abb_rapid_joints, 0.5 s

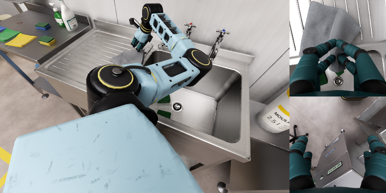R joints 145 54 -126 110 -59 91 136, 418 -242 1168, 0 0 -100, 0 100 0, 112, tips 19 -66 131, 19 66 131, -19 66 131, -19 -66 131. L joints 73 11 81 90 99 76 -62, 267 706 1017, -20 40 -89, 82 57 8, 0, tips 18 2 132, 19 -8 132, -19 -12 131, -19 8 131. Torso joints 746. Camera 79 70 1437, 20 56 -80, 94 -34 0
T_ROB_R: MoveAbsJ [144.6,54.2,-126.3,110.0,-59.1,90.9,136.1], vmax, fine, tool0;
T_ROB_R: g_MoveTo 111.7;
T_ROB_R: Set_thumb [18.6,-65.9,131.1];
T_ROB_R: Set_index [18.6,65.8,131.2];
T_ROB_R: Set_middle [-18.6,65.8,131.2];
T_ROB_R: Set_ring [-18.6,-65.8,131.2];
T_ROB_L: MoveAbsJ [73.3,11.0,81.3,90.0,98.6,76.1,-62.0], vmax, fine, tool0;
T_ROB_L: g_MoveTo 0.0;
T_ROB_L: Set_thumb [18.1,2.2,131.8];
T_ROB_L: Set_index [18.6,-7.9,132.4];
T_ROB_L: Set_middle [-18.6,-11.7,131.2];
T_ROB_L: Set_ring [-18.6,8.4,131.3];
Set_torso [746.1];

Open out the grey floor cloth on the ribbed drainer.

T_ROB_R: Set_thumb [18.6,-65.8,131.2];
T_ROB_R: Set_index [18.6,65.7,131.2];
T_ROB_R: Set_middle [-18.6,65.7,131.2];
T_ROB_R: Set_ring [-18.6,-65.7,131.2];
T_ROB_L: MoveAbsJ [70.2,9.6,83.6,82.6,98.9,73.5,-58.1], vmax, fine, tool0;
T_ROB_L: Set_thumb [18.1,-13.0,123.4];
T_ROB_L: Set_index [18.6,14.6,119.8];
T_ROB_L: Set_middle [-18.6,8.8,121.5];
T_ROB_L: Set_ring [-18.6,-12.3,120.5];
